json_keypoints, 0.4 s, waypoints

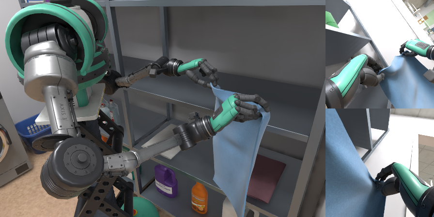R 530 -287 553, 96 -22 -16, 16 -1 99, 2, tips 15 41 122, 24 58 125, 6 57 125, -11 43 56, -22 42 51. L 457 -78 555, 59 -52 -62, -52 35 -78, 0, tips 18 -42 123, 24 -57 126, 6 -53 123, -10 -43 56, -22 -42 51. Camera 222 -805 872, 7 88 -47, 99 -12 -7
{"right": {"points": [415.0, -260.9, 572.3, 528.8, -287.2, 542.8, 532.2, -287.4, 564.0], "thumb": [14.5, 41.2, 122.2], "index": [23.6, 58.0, 125.4], "middle": [5.6, 57.5, 125.4], "ring": [-10.5, 42.8, 55.9], "little": [-22.0, 41.5, 50.8]}, "left": {"points": [387.0, -15.2, 630.1, 452.1, -74.0, 547.6, 462.5, -81.0, 563.2], "thumb": [18.1, -41.7, 123.0], "index": [24.0, -57.4, 125.7], "middle": [6.3, -53.0, 123.2], "ring": [-10.4, -43.1, 55.7], "little": [-21.9, -41.9, 51.0]}}

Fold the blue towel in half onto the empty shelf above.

{"right": {"points": [402.2, -256.3, 619.9, 518.3, -259.5, 588.0, 522.0, -259.1, 607.7], "thumb": [16.6, 52.8, 118.0], "index": [21.9, 48.9, 122.0], "middle": [5.9, 50.5, 122.1], "ring": [-9.9, 42.0, 56.4], "little": [-21.3, 40.9, 51.3]}, "left": {"points": [368.8, -12.3, 696.8, 423.5, -53.6, 597.8, 437.2, -60.9, 610.5], "thumb": [17.0, -54.6, 117.9], "index": [22.0, -48.1, 122.4], "middle": [5.8, -50.6, 121.5], "ring": [-10.6, -43.5, 55.4], "little": [-21.1, -41.0, 51.8]}}
